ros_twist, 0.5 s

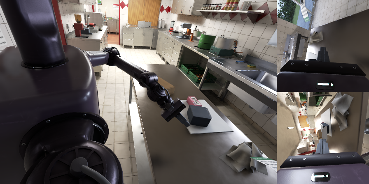R 640 -379 216, 42 85 -32, -14 -29 -95, 0. L 531 -53 172, 52 -64 -57, -66 13 -74, 0. Base. Camera 101 -309 604, 42 73 -54, 89 -45 8

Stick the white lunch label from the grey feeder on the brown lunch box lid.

right_twist: {linear: {x: 0.000, y: 0.000, z: 0.000}, angular: {x: 0.00, y: 0.00, z: 0.00}}
right_gripper: {position: 0.001}
left_twist: {linear: {x: 0.000, y: 0.000, z: 0.000}, angular: {x: 0.00, y: 0.00, z: 0.00}}
left_gripper: {position: 0.000}
cmd_vel: {linear: {x: 0.113, y: 0.294}, angular: {z: -0.001}}
